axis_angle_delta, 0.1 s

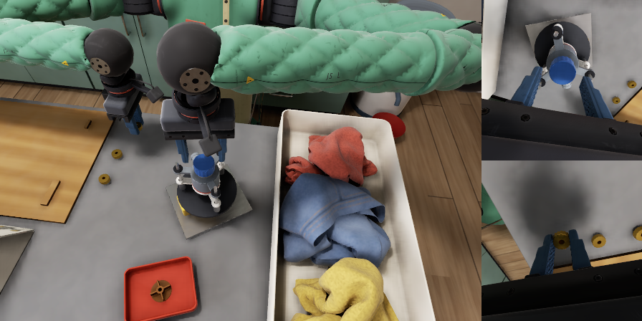R 532 -124 899, 0 0 -100, 100 -3 0, 22. L 684 81 1019, -1 0 -100, 17 -99 0, 56. Base. Camera 1002 171 1470, -57 -4 -82, -11 99 3

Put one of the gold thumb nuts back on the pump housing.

right position: 2.4 2.8 4.1; rotation: 0.01 0.00 1.00 22.4; gripper: 0.0
left position: -0.2 2.4 2.5
base: 0.0 0.0 0.0
